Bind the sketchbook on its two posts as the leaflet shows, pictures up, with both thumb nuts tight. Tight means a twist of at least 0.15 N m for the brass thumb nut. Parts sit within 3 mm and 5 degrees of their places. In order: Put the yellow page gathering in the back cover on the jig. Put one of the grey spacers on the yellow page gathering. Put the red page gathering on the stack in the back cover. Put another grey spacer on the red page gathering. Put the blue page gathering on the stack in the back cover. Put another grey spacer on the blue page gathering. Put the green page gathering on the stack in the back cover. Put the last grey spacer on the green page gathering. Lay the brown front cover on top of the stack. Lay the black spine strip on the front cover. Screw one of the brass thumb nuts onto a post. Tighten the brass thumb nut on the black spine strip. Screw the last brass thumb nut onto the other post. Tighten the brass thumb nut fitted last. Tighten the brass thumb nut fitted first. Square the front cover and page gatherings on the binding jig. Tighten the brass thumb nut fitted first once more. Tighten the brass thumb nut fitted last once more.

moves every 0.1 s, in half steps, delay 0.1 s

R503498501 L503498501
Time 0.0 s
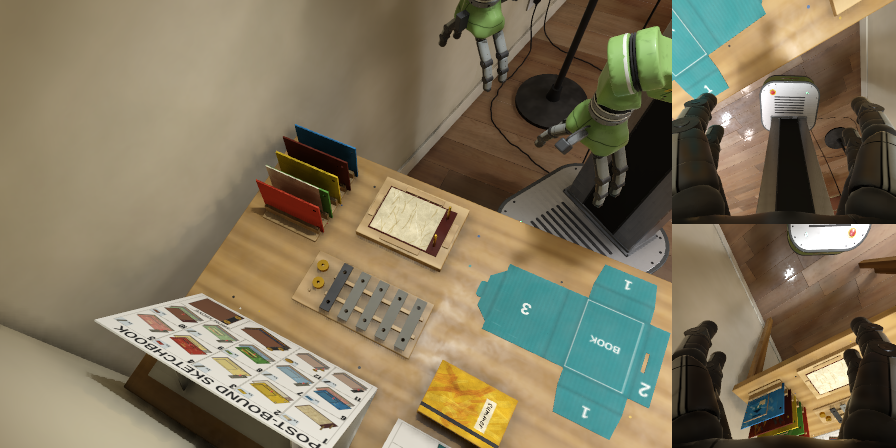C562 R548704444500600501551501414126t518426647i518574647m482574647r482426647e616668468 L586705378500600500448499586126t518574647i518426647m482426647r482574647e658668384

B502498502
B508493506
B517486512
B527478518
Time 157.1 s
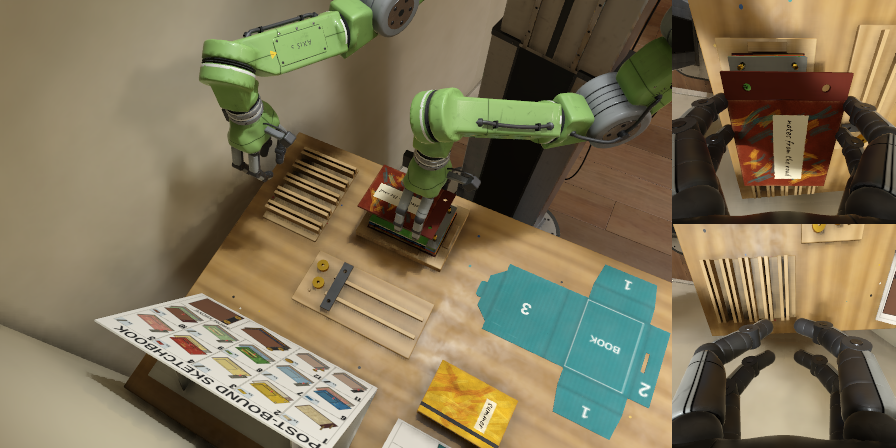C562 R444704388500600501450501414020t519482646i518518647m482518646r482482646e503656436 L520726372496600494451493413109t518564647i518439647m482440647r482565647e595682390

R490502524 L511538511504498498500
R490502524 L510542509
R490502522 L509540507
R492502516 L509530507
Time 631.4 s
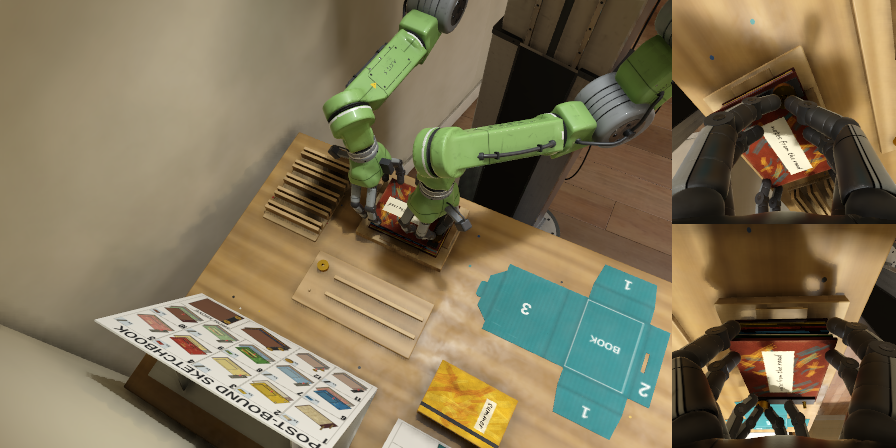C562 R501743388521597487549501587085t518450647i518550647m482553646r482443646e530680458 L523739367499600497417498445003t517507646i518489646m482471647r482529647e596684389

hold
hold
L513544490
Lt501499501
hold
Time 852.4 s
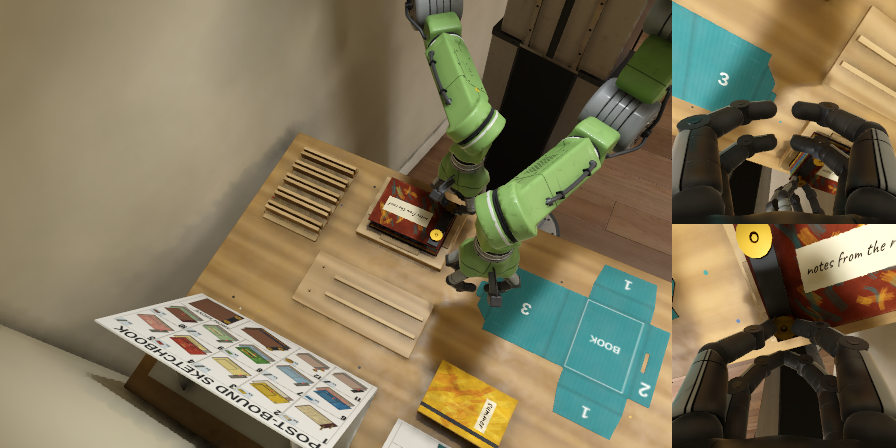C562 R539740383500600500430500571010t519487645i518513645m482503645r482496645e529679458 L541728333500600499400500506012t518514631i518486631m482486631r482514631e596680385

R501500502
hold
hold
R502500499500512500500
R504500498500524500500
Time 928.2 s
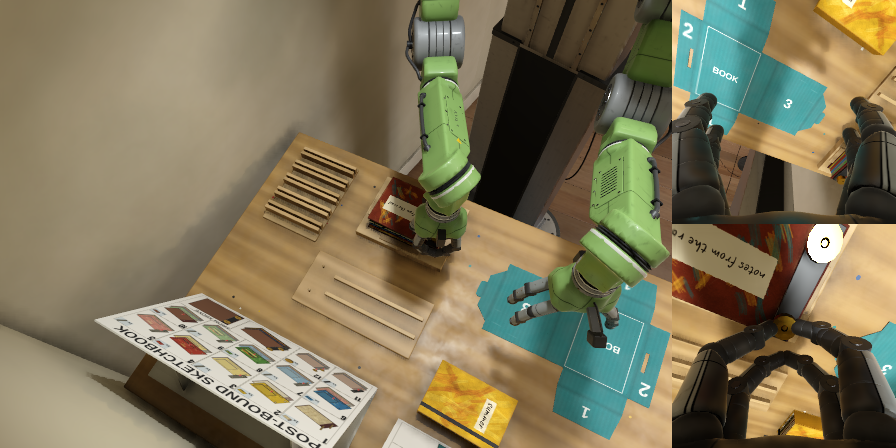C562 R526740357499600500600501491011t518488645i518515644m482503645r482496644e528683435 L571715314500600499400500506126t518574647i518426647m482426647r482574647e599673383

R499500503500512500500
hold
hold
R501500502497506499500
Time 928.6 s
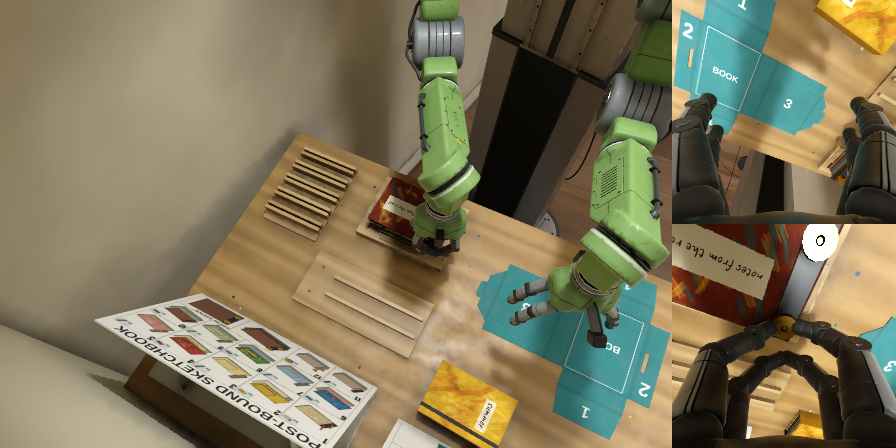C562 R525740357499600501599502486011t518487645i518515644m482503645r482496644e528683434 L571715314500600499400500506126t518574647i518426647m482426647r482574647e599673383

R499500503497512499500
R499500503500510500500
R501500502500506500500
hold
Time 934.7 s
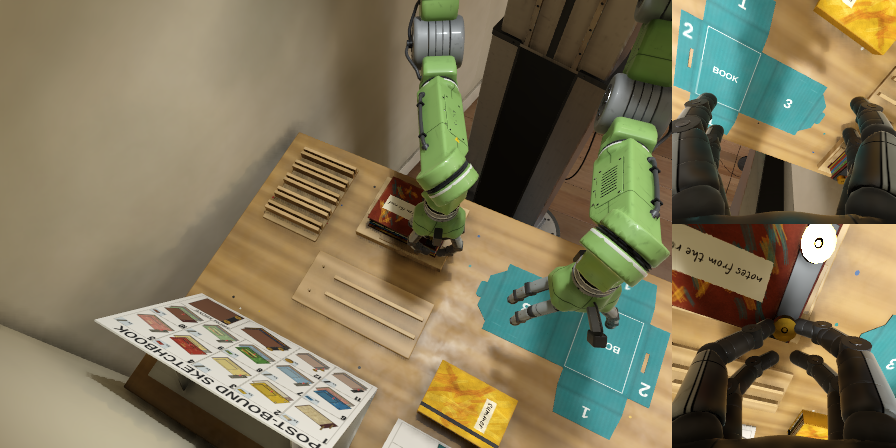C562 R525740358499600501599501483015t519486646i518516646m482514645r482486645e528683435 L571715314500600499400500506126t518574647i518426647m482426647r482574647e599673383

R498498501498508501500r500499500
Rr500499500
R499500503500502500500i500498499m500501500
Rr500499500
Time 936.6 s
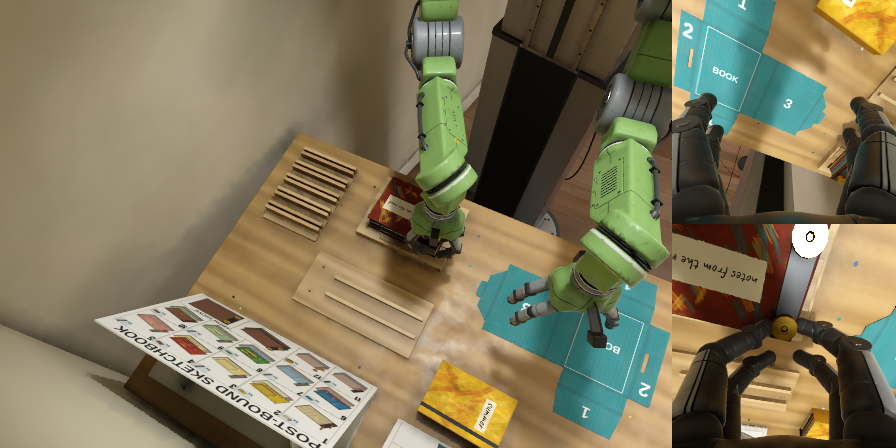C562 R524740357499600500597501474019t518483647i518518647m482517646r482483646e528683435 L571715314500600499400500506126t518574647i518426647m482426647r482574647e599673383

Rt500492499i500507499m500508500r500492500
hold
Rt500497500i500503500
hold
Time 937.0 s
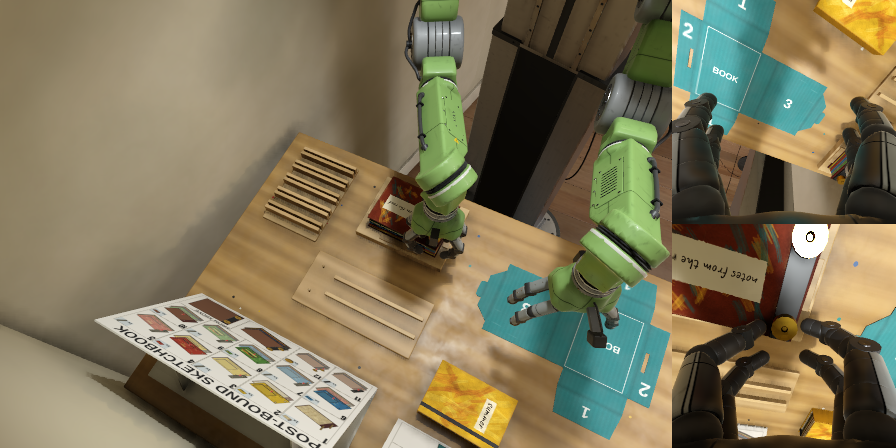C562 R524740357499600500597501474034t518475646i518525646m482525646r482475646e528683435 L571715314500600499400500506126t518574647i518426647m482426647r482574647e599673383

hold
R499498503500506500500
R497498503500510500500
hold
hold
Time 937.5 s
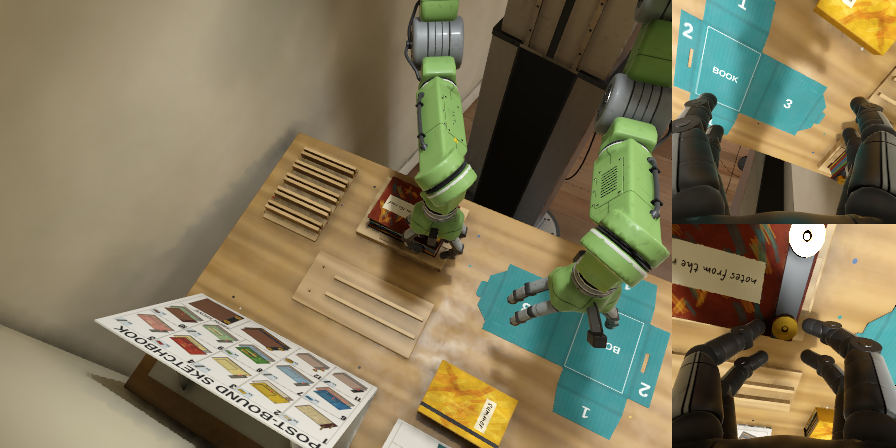C562 R524740357499600501595501470035t518474647i518526647m482525646r482475646e528683435 L571715314500600499400500506126t518574647i518426647m482426647r482574647e599673383

hold
R501500502t500505500i500495500m500495500r500504500
hold
Rt500505500i500494500r500504500
Rt500505500i500494500m500495500r500504500
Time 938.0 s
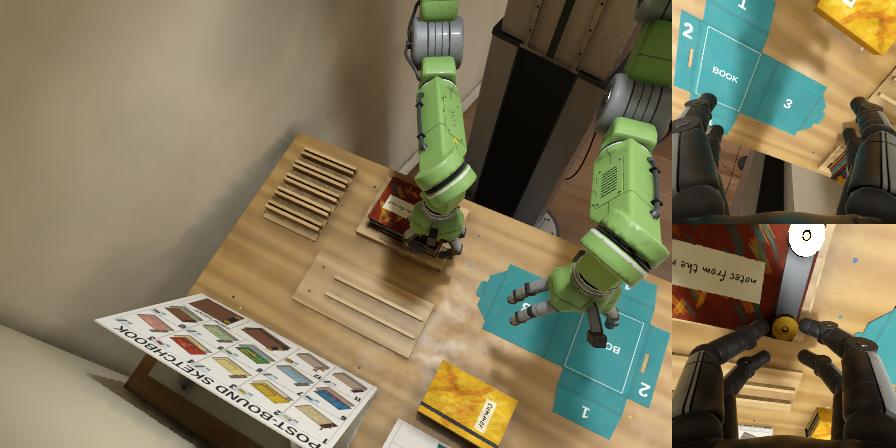C562 R524740357499600501595501470027t518479647i518522647m482522646r482478646e528683435 L571715314500600499400500506126t518574647i518426647m482426647r482574647e599673383

Rt500505500i500494500m500495500r500504500
R501498502t500505500i500499499m500495500r500504500
Rt501500500i500500499m500495500r500504500
R501500502m500495500r500504500
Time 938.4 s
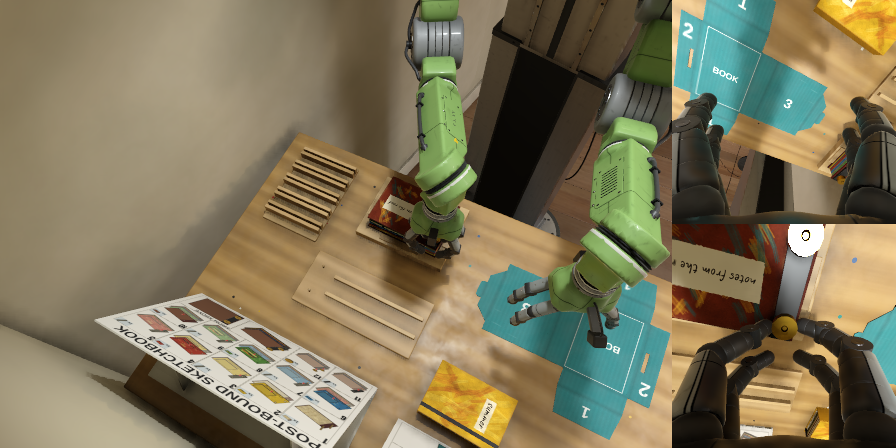C562 R524740357499600501595501470021t518483647i518520647m482516646r482482646e528683435 L571715314500600499400500506126t518574647i518426647m482426647r482574647e599673383

Rt500500499m500495500r500504500
Rm500495500r500504500
Rm500495500r500504500
Rm500495500r500504500
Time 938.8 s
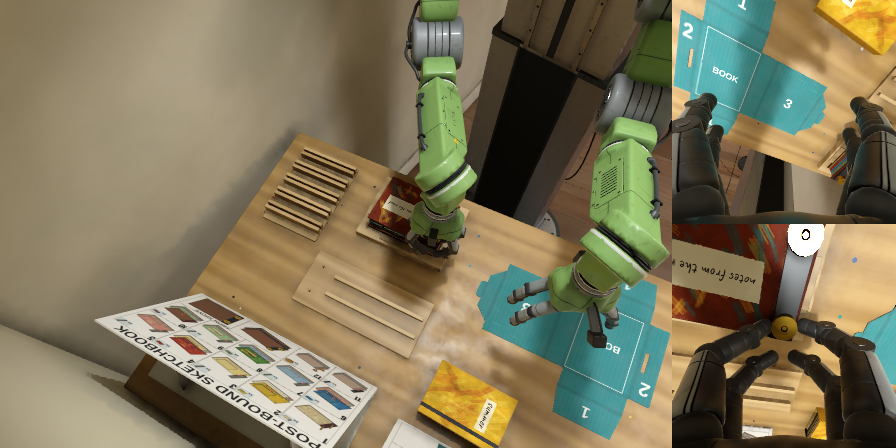C562 R524740357499600501595501470022t518482647i518520647m482510647r482487646e528683435 L571715314500600499400500506126t518574647i518426647m482426647r482574647e599673383

Rm500495500r500504500
Rm500496500r500504500
R499498503500506500500r500504500
R496498502500512500500r500504500
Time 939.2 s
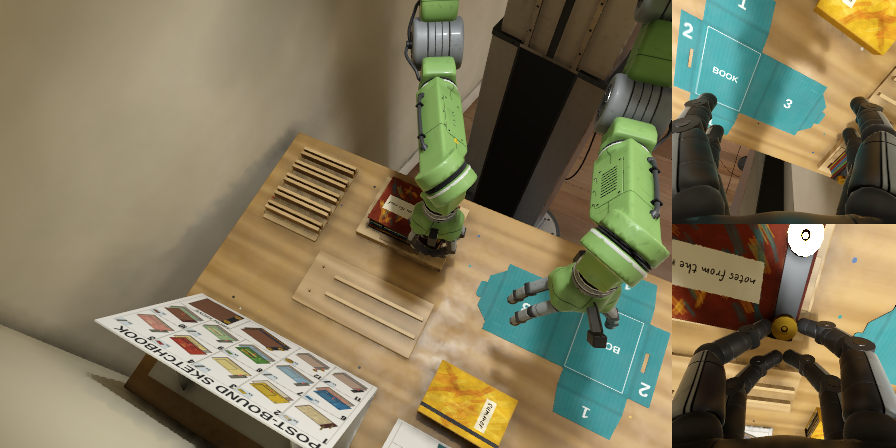C562 R524740357499600501595501470022t518482647i518520647m482506647r482491646e528683435 L571715314500600499400500506126t518574647i518426647m482426647r482574647e599673383

R496498502500518500500i500499500m500498499r500501500
R497498503498520501500t500509497i500487495m500486493r500512494
R498500505498516501500t500517493i500475490m500475486r500523487
R500500504t500522489i500468484m500469479r500530480
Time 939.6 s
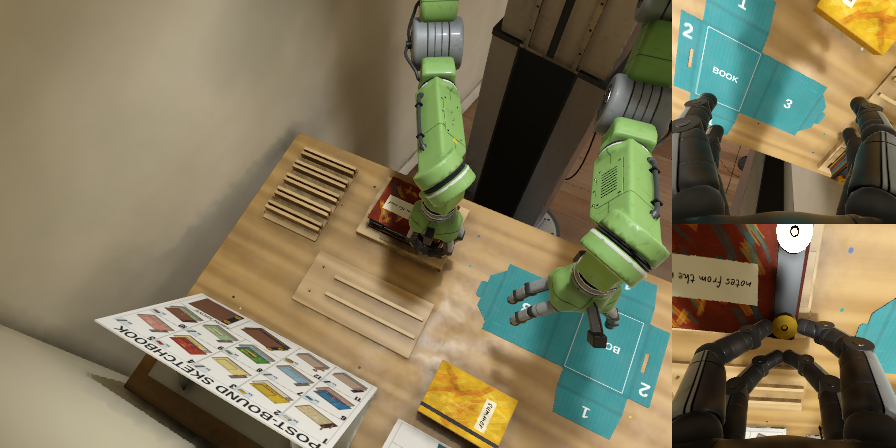C562 R523740357499600500591501458019t518484646i518518646m482504646r482493646e528683435 L571715314500600499400500506126t518574647i518426647m482426647r482574647e599673383

Rt500521490m500470480r500529481
R501498502m500470480r500530482
hold
R501498502500504500500
R499498503500510500500
R499498503500510500500
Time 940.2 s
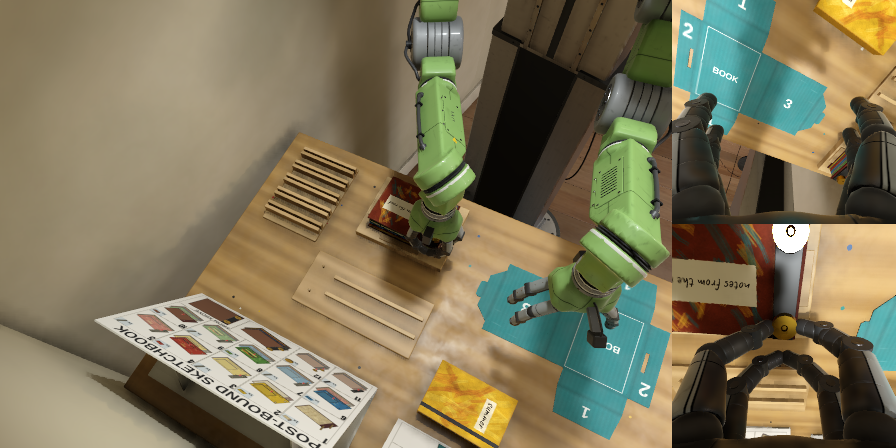C562 R523740357499600500590501456017t518484646i518517646m482503646r482493646e528683435 L571715314500600499400500506126t518574647i518426647m482426647r482574647e599673383

hold
hold
hold
R501498502500508500500
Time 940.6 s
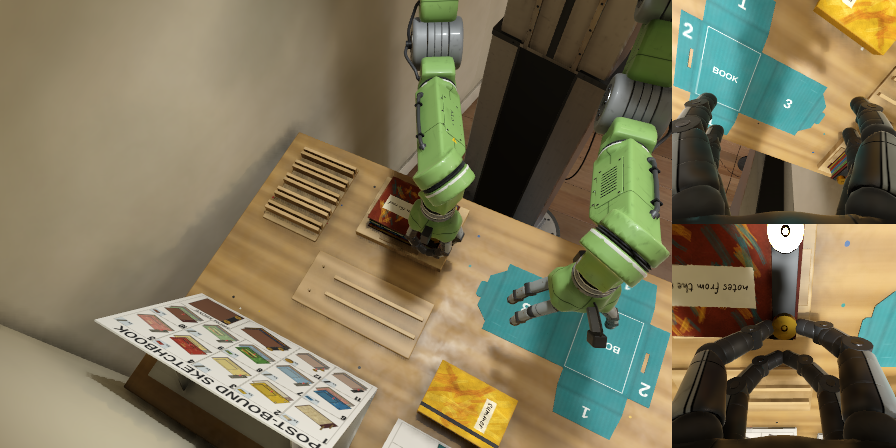C562 R523740358499600501588501452017t518484646i518517646m482503646r482493646e528683435 L571715314500600499400500506126t518574647i518426647m482426647r482574647e599673383

R501498502500512500500
R501498502500510500500
hold
hold
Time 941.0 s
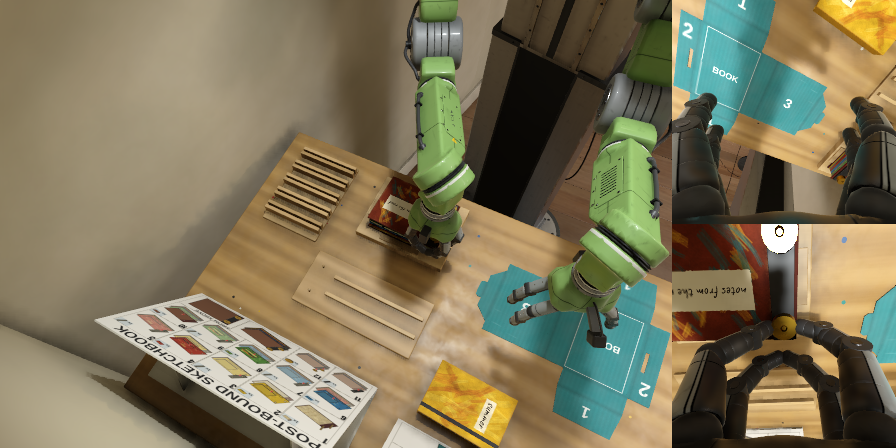C562 R523740358499600501585502447017t518484646i518517646m482503646r482493646e528683435 L570715314500600499400500506126t518574647i518426647m482426647r482574647e599673383

R499496503500508500500
R499496503500512500500
R499498503500510500500
hold
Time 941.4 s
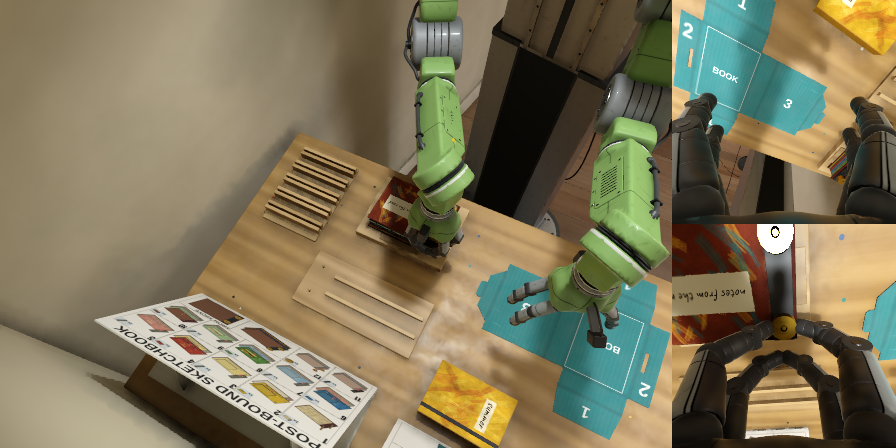C562 R523740358499600501582502443017t517484646i518517646m482503646r482493646e528683435 L571715314500600499400500506126t518574647i518426647m482426647r482574647e599673383

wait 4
Rt501521490i499470485
hold
Ri499470485
Ri499470485
Ri498470485
Ri498470485
Ri498470485
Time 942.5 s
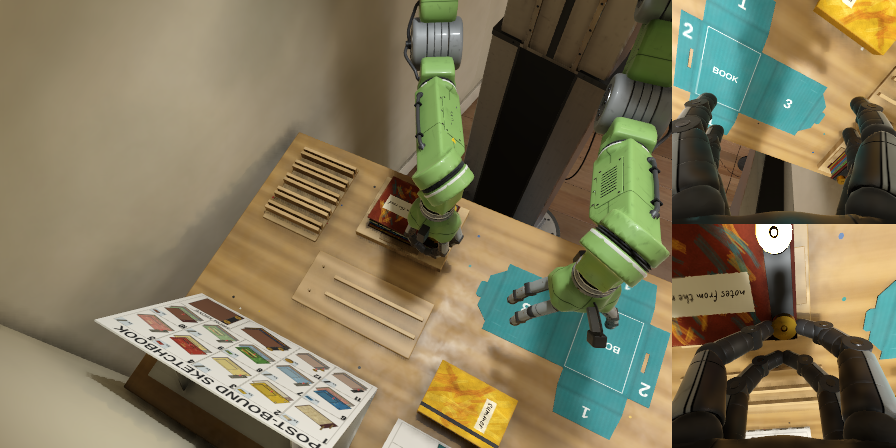C562 R523740358499600501582502443017t517484646i518517646m482503646r482493646e528683435 L571715314500600499400500506126t518574647i518426647m482426647r482574647e599673383

Ri498470485
Ri498470485
Ri498470485
Ri498470485
Ri498470485
Ri498470485
Ri498470485
Ri498470485
Ri497470485
R501498502499506498500i497470485
R499498503499512498500i497470485
R500498504500512500500i497470485
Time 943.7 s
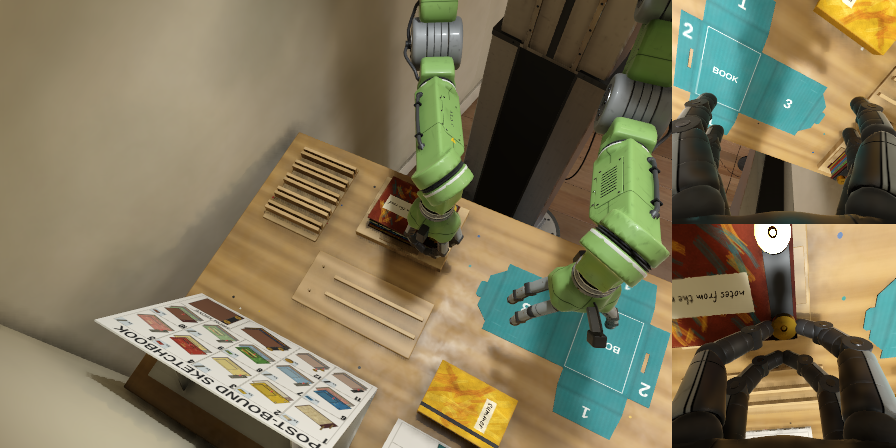C562 R523740358499600501581501441017t517484646i518517646m482503646r482493646e528683435 L571715314500600499400500506126t518574647i518426647m482426647r482574647e599673383

Ri497470485
Ri497470485
Ri497470485
Ri497470485
Ri497470485
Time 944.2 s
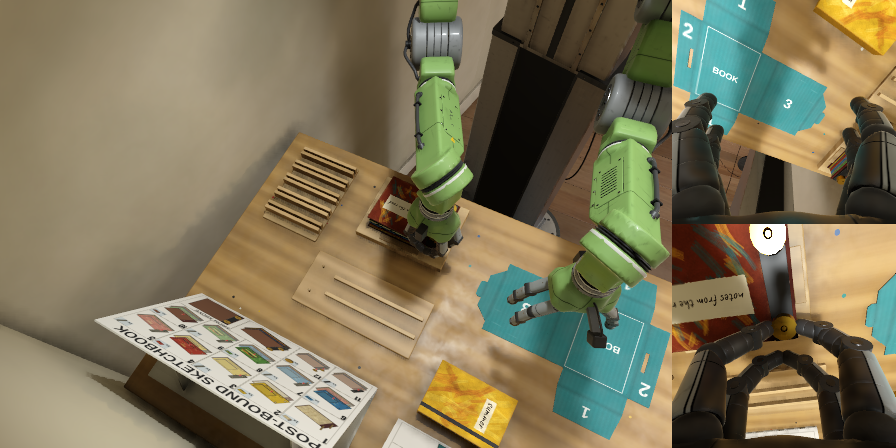C562 R522740358499600501579501438017t517484646i518517646m482503646r482493646e528684436 L571715314500600499400500506126t518574647i518426647m482426647r482574647e599673383

Ri496470485
Ri496470485
Ri496470485
Ri496470485
Ri496470485
Ri496470485
Ri496470485
Ri496470485
Ri496470485
Ri495470485
Rt502521489i495470485
Ri495470485
Ri495470485
Rt501521490i495470486
Ri495470485
Ri495470485
R501498502i495470485
R501498502500506500500i495470485
R499496503500514500500i495470485
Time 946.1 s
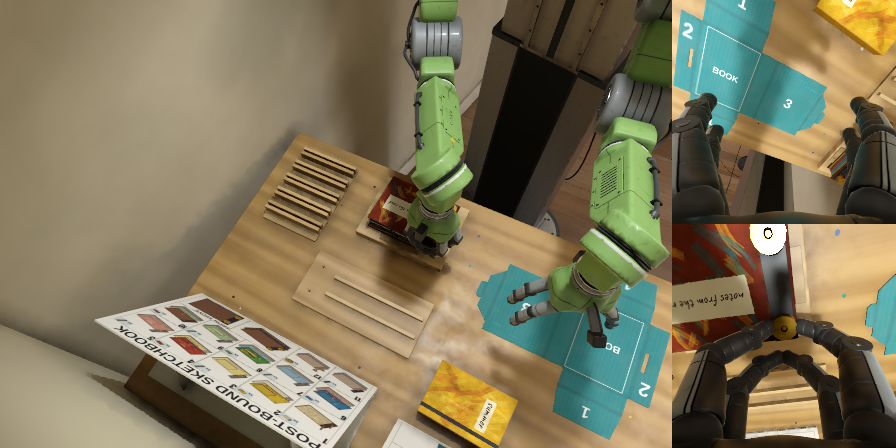C562 R522740358499600501579501438017t518484646i518517646m482503646r482493646e528684436 L571715314500600499400500506126t518574647i518426647m482426647r482574647e599673383

R499496503498516501500i495470485
Ri495470485
Ri495470485
Ri495470485
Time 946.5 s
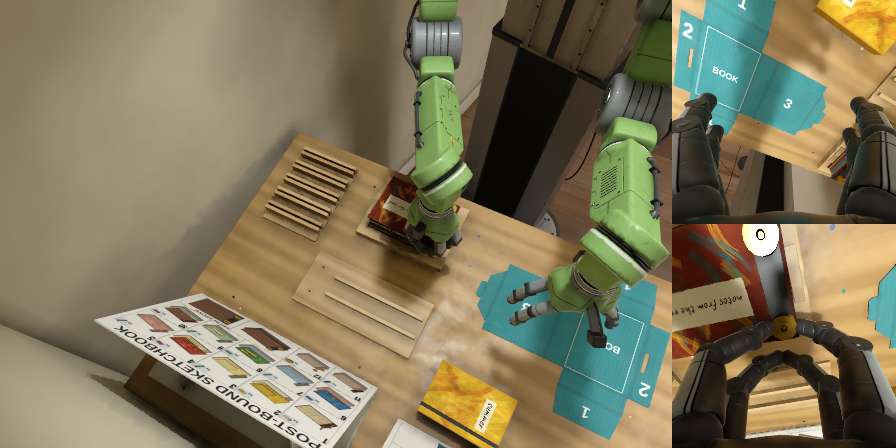C562 R522740358499600500574501433017t518484646i518517646m482503646r482493646e528684436 L571715314500600499400500506126t518574647i518426647m482426647r482574647e599673383

Ri495470485
Ri495470485
Ri494470485
R501496502i494470485
Ri494470485
Ri494470485
Ri494470485
Ri494470485
Ri494470485
Ri494470485
Ri494470485
Ri494470485
Ri494470485
Ri494470485
Ri494470485
Ri494470485
Ri494470485
Ri493470485
Rt501518492i497475489m500475485r500524486
Rt501507498i498490497m500490496r500510496
Rt500499500i500501500m500501500r500499500
hold
R501498502t500499499i500502499m500501499r500499499
Rt500499499m500502499r500499499
Rt500496500i500505500m500505500r500495500
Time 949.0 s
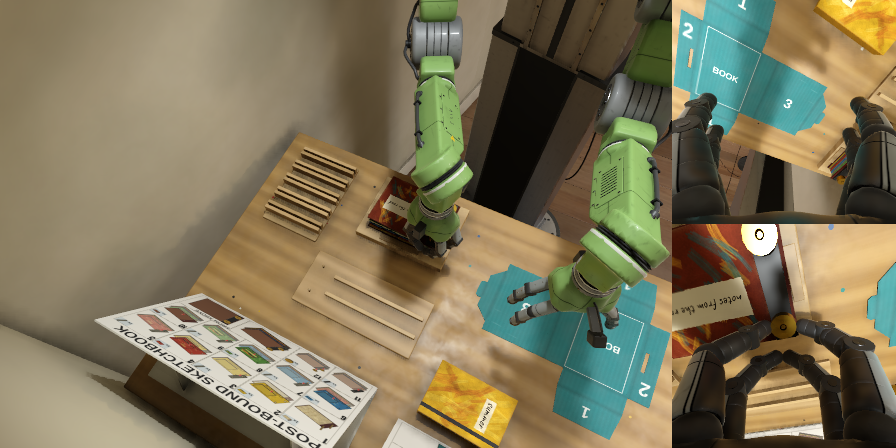C562 R522740358499600500574501432022t518481646i518519646m482505646r482491646e528684436 L571715314500600499400500506126t518574647i518426647m482426647r482574647e599673383

Rt501489501i500510501m500516501r500484501
Ri500508501m500518501
Rt500496500i500503500m500515500r500489500
Rt500502500i500499500m500508500r500495500
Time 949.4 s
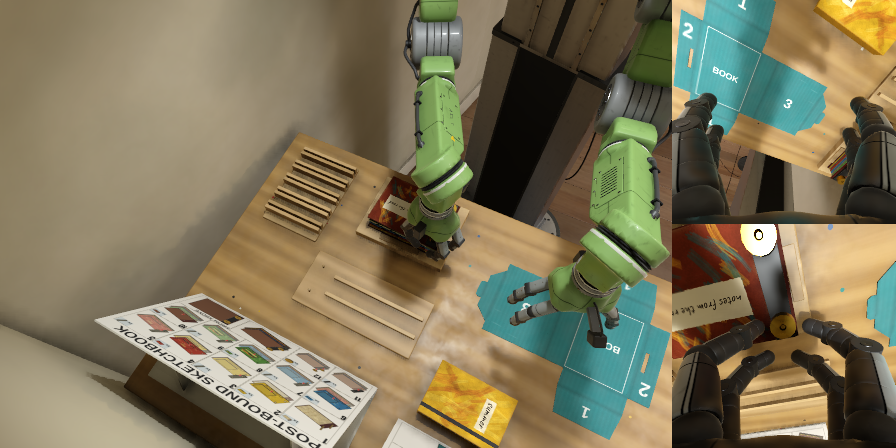C562 R522740358499600500574501432039t518472647i518527646m482518647r482479647e528684436 L571715314500600499400500506126t518574647i518426647m482426647r482574647e599673383

hold
hold
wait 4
R502500504
hold
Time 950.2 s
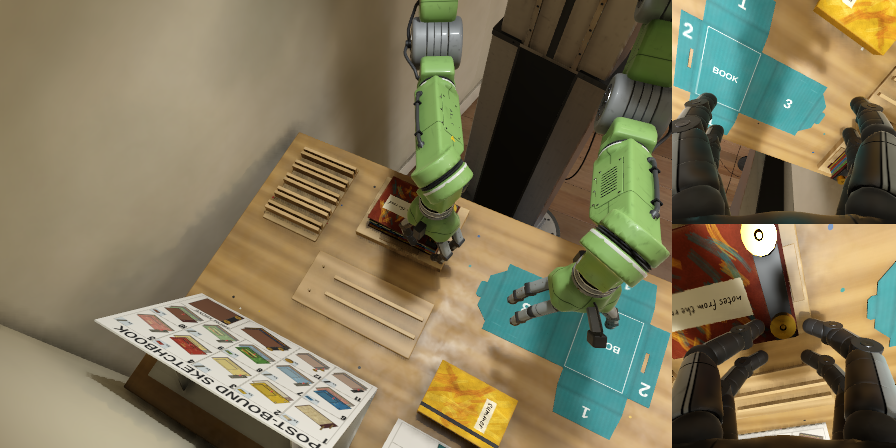C562 R522740358499600500574501432037t518474647i518526646m482526647r482474647e528684436 L571715314500600499400500506126t518574647i518426647m482426647r482574647e599673383

hold
hold
R499492503
R498484501
R501478502
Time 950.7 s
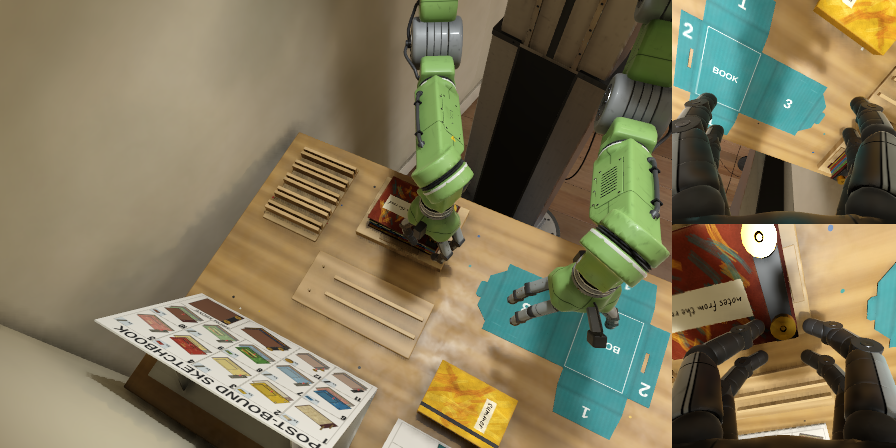C562 R522740358499600500574501432037t518474647i518526646m482526647r482474647e528684436 L571715314500600499400500506126t518574647i518426647m482426647r482574647e599673383

R502478504500498500500
R506482504502484499500
R508488503500468500500
R515494505500446500500
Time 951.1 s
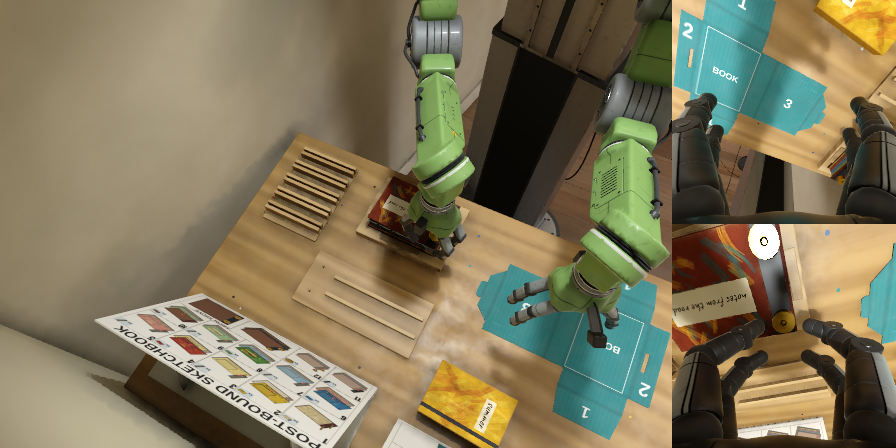C562 R523735358499600500576501435036t518474647i518526646m482526647r482474647e528683436 L571715314500600499400500506126t518574647i518426647m482426647r482574647e599673383

R518498508500430500500
R519500509502422499500
R519500514500420500500
R519498514500420500500
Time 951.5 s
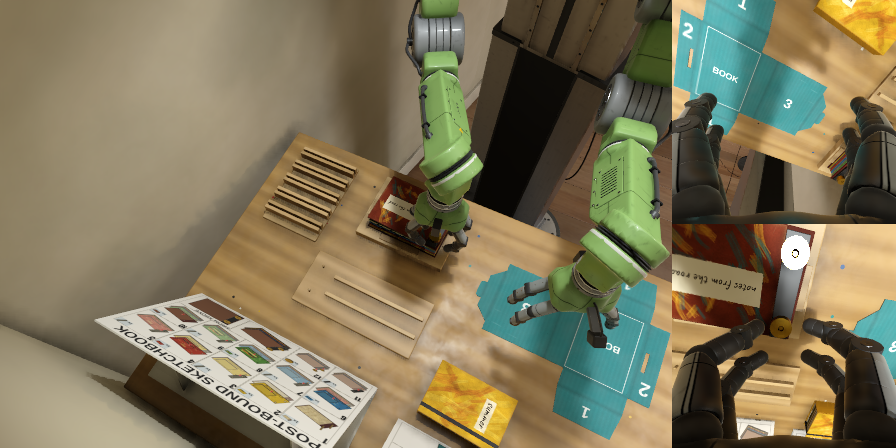C562 R526735359499600500597501475036t518474647i518526646m482526647r482474647e528682437 L571715314500600499400500506126t518574647i518426647m482426647r482574647e599673383

R518498518500420500500
R518498518500420500500
R519498520500420500500
R519498520502422499500
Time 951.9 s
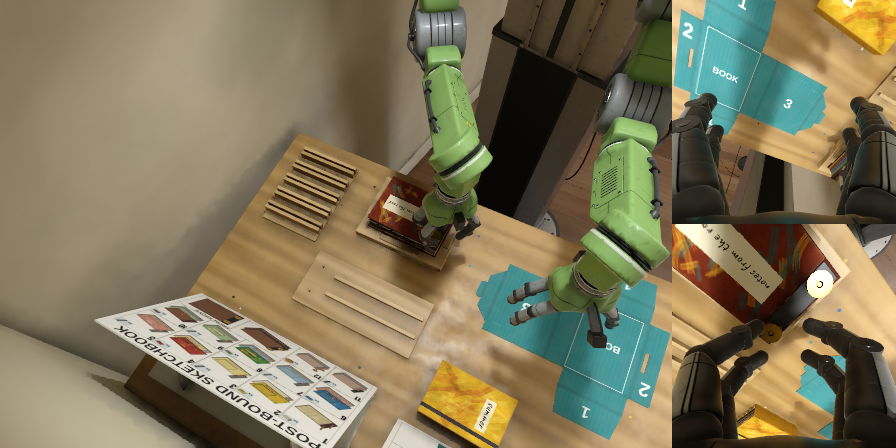C562 R531735362499600500595501531036t518474647i518526646m482526647r482474647e529682440 L571715314500600499400500506126t518574647i518426647m482426647r482574647e599673383

R520498522502422499500
R518500523500420500500e502488521
R514500524500420500500
R513500525500420500500
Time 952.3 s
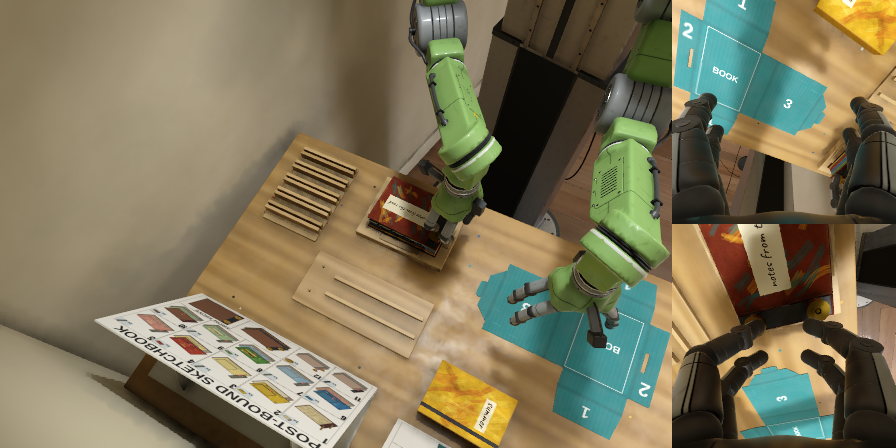C562 R535735367499600500564501577036t518474647i518526646m482526647r482474647e530681443 L571715314500600500400500506126t518574647i518426647m482426647r482574647e599673383

R512500528499420498500
R510500528499420498500
R509500527500422500500
R507498527500422500500
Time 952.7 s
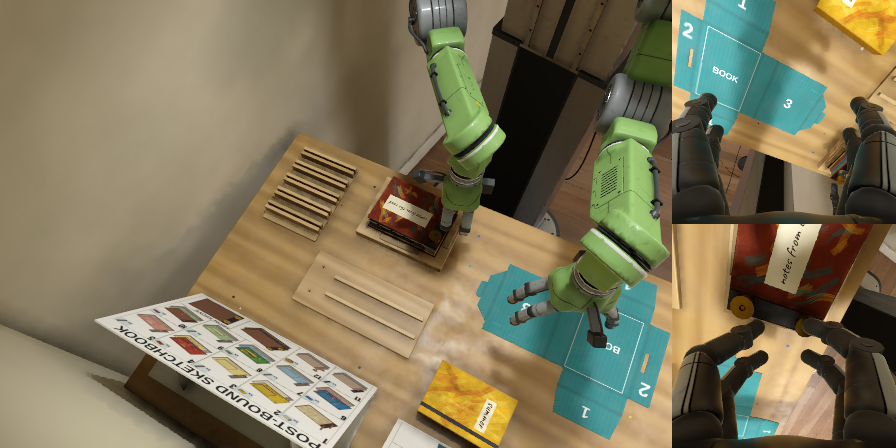C562 R537735372500600499513501599036t518474647i518526646m482526647r482474647e529679449 L571715314500600499400500506126t518574647i518426647m482426647r482574647e599673383

R505498528500420500500
R505498528500420500500
R505498528500420500500
R503498527500422500500
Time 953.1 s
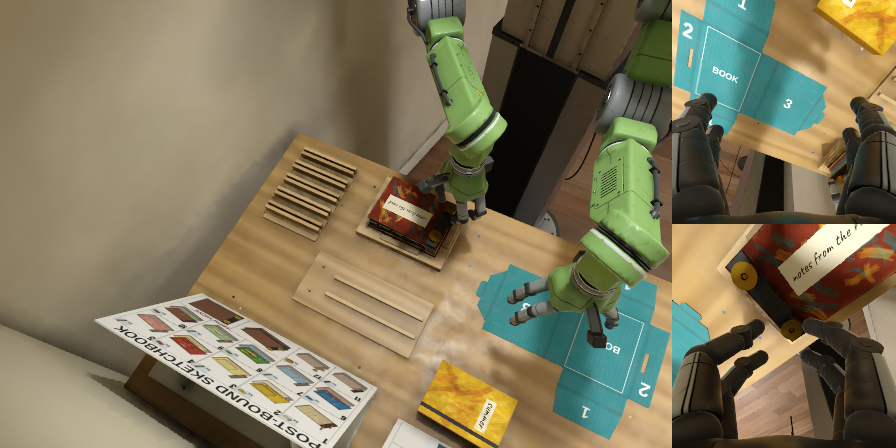C562 R538735378500600499458501591036t518474647i518526646m482526647r482474647e529678454 L571715314500600500400500506126t518574647i518426647m482426647r482574647e599673383

R500500526502424499500
R499500518500436500500
R498502512500452500500
R499508507500474500500
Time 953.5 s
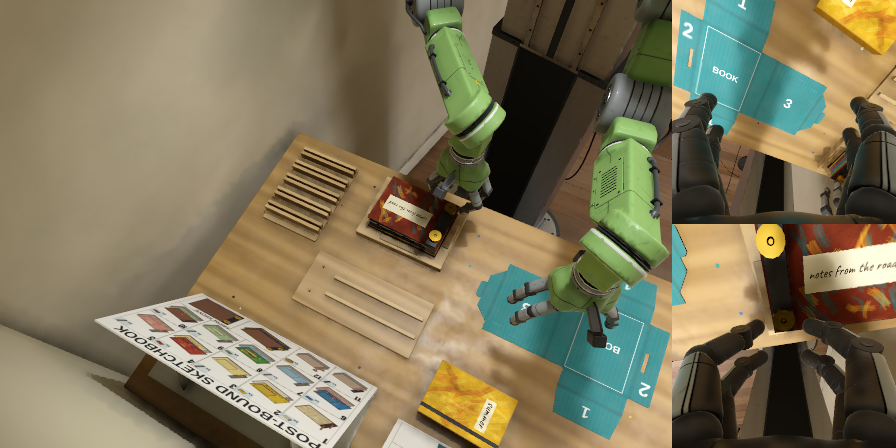C562 R537735383501600500418501558036t518474647i518526646m482526647r482474647e529676458 L571715314500600499400500506126t518574647i518426647m482426647r482574647e599673383

R497518503
R498520501
R499518503
R502512504
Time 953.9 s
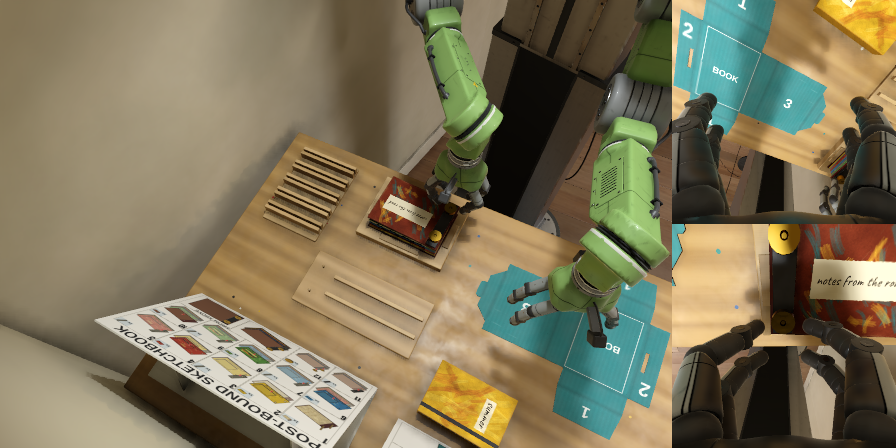C562 R537738383501600500412501548036t518474647i518526646m482526647r482474647e529677459 L571715314500600499400500506126t518574647i518426647m482426647r482574647e599673383

R502508504
hold
hold
hold
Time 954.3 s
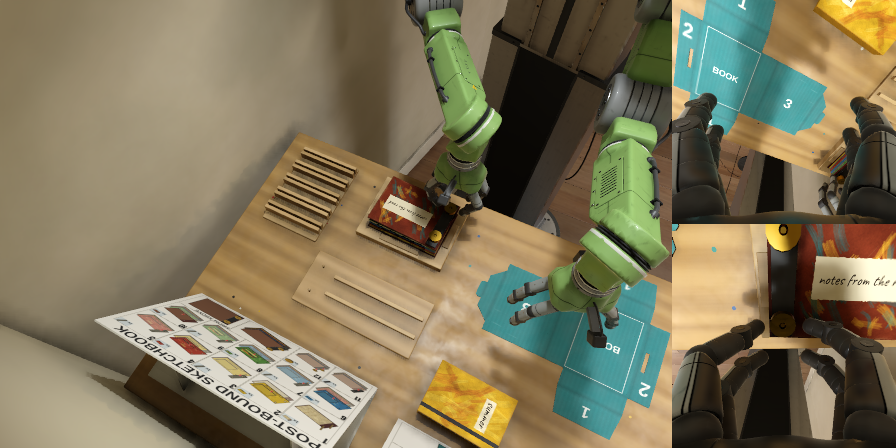C562 R537739384501600500412501548036t518474647i518526646m482526647r482474647e528677459 L571715314500600499400500506126t518574647i518426647m482426647r482574647e599673383

R501502497
R503504497
hold
hold
R501500502
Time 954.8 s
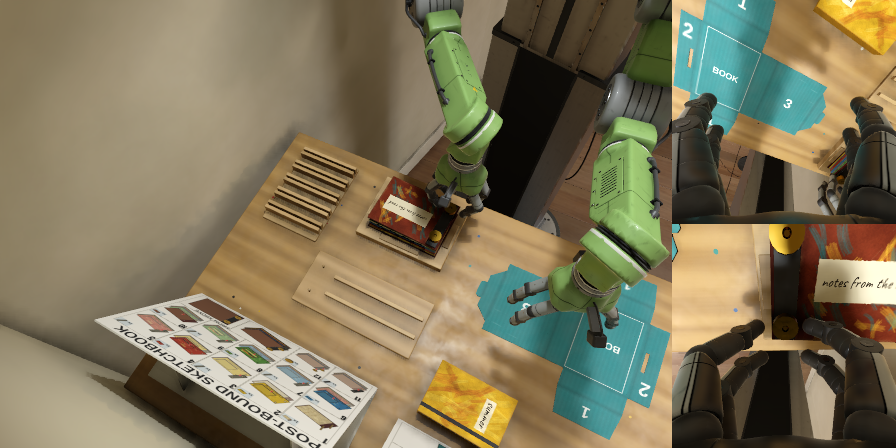C562 R537740383501600500412501548036t518474647i518526646m482526647r482474647e529677458 L571715314500600499400500506126t518574647i518426647m482426647r482574647e599673383

hold
Rt500503500i500498500m500497500r500503500
Rt500505500i500495500m500495500r500505500
R499498503t500505500m500495500r500505500
Rt500505500i500495500m500495500r500505500
R499500503t500505500i500496500m500495500r500505500
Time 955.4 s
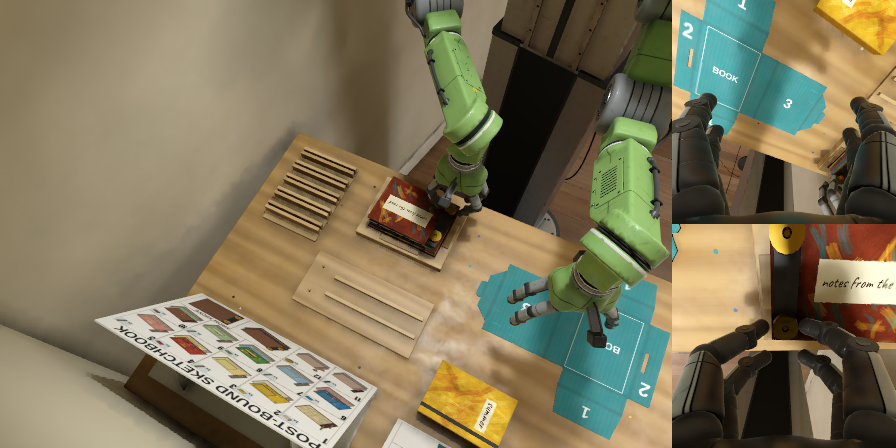C562 R537740383501600500412501548027t518479647i518522646m482521647r482479647e529677458 L571715314500600499400500506126t518574647i518426647m482426647r482574647e599673383

Rt500505500i500496500m500495500r500505500
Rt500505500i500495500m500495500r500505500
Rt500500499i500501500m500495500r500505500
Ri500501500m500495500r500505500
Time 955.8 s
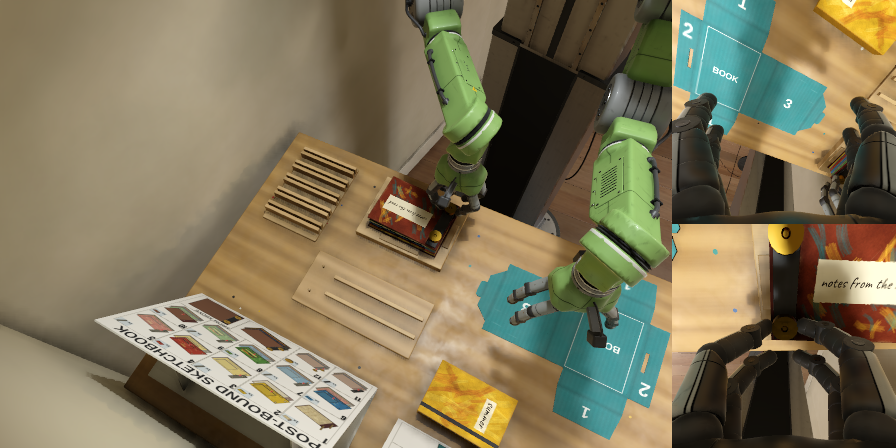C562 R537740383501600500412501548021t518483647i518520647m482515647r482485647e529677458 L571715314500600499400500506126t518574647i518426647m482426647r482574647e599673383

Rm500495500r500505500
Rm500495500r500505500
Rt500499501m500495500r500505500
Rm500495500r500505500
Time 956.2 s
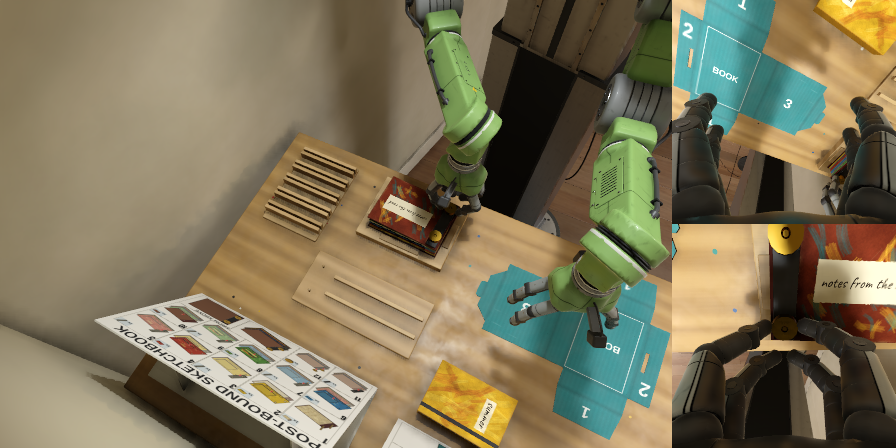C562 R537740383501600500412501548023t518482646i518521647m482510647r482491647e529677458 L571715314500600499400500506126t518574647i518426647m482426647r482574647e599673383

Rt500501500i500497499m500498499r500502499
Rt500510496i500485495m500487494r500513494
R503498501500508500500t500503500i500497500m500497500r500503500
R504498500500516500500t500504499i500495498m500495498r500505498
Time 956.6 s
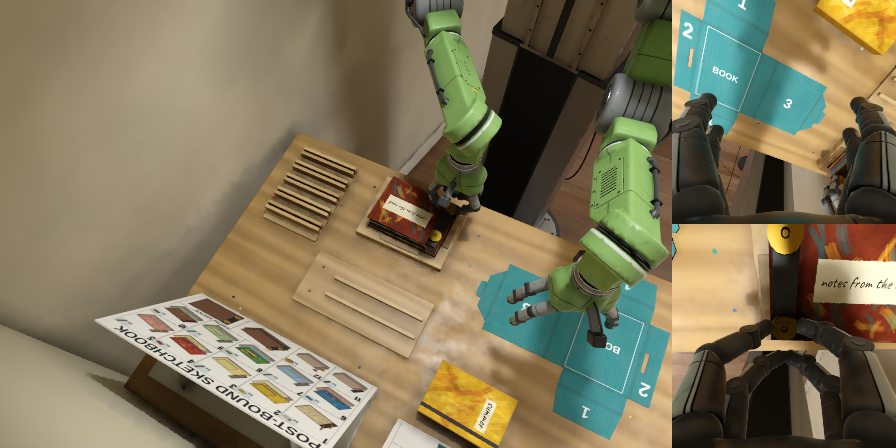C562 R537740383501600500412501548019t518483646i518518646m482506646r482494646e529677459 L571715314500600499400500506126t518574647i518426647m482426647r482574647e599673383

R504498500500520500500t500512495i500482493m500483491r500517491
R503498501500518500500t500520490i500470485m500472482r500528482
R503496501t500521489i500469484m500470480r500530480
Rt500522490i500469484
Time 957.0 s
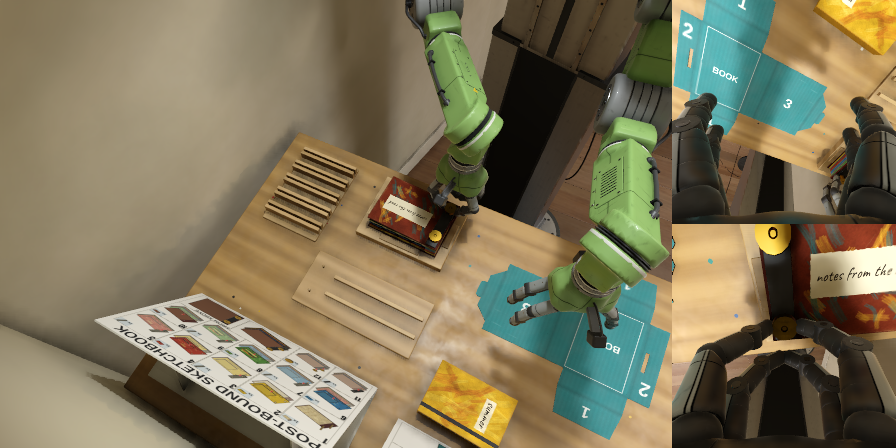C562 R538740383501600500419501559017t518484646i518517646m482505646r482495646e529678458 L570715314500600499400500506126t518574647i518426647m482426647r482574647e599673383

R501496502498502501500r500529481
Rt500521490
hold
hold
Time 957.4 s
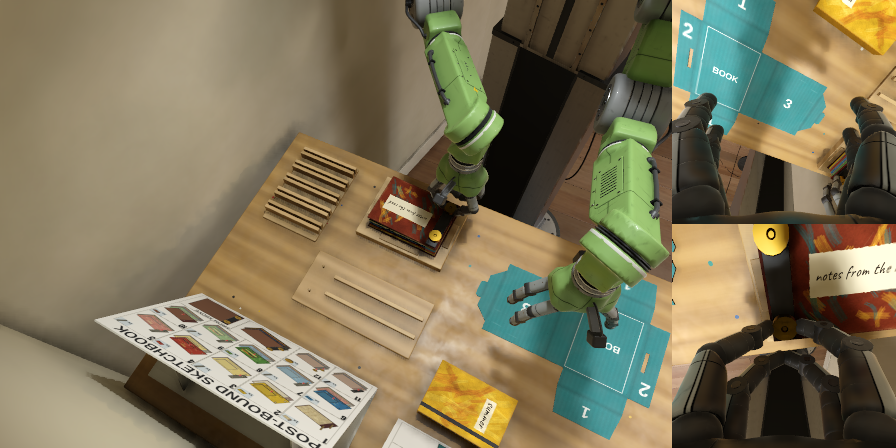C562 R538740383501600500420501560017t518485646i518518646m482505646r482495645e529678458 L570715314500600499400500506126t518574647i518426647m482426647r482574647e599673383

hold
R503498501500506500500
R503496501500512500500
R503496501500512500500
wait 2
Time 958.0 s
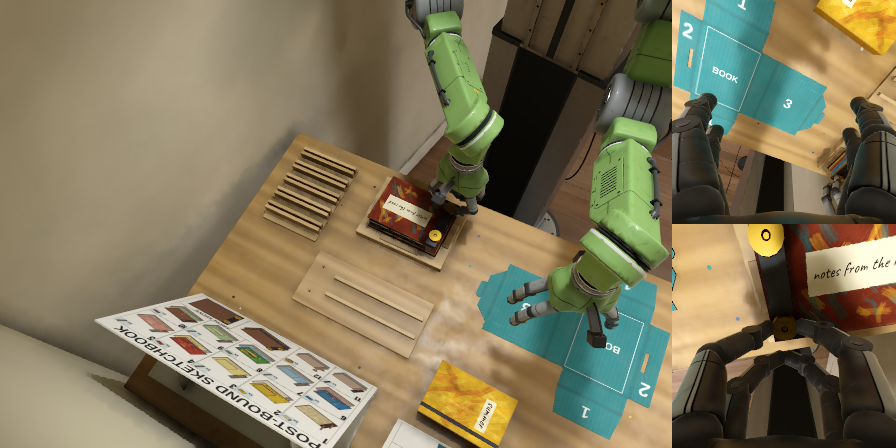C562 R538740382501600500423501564017t517485646i518518646m482505646r482495645e529678458 L570715314500600499400500506126t518574647i518426647m482426647r482574647e599673383

R503498501500508500500
R504498500500514500500
hold
R503498503
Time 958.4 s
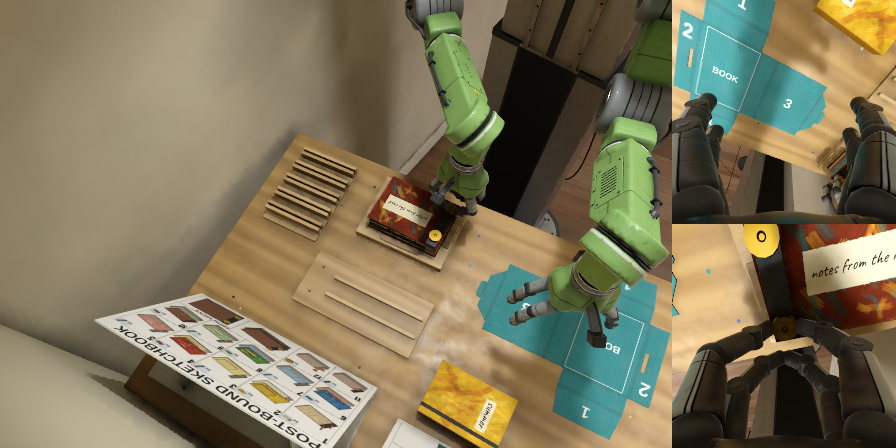C562 R538740382501600500427501568017t517485646i518518646m482505646r482495645e529678457 L570715314500600499400500506126t518574647i518426647m482426647r482574647e599673383

hold
hold
R503498501500508500500
R504498500500514500500t502520490i499469484
R504498500498512501500i499469484
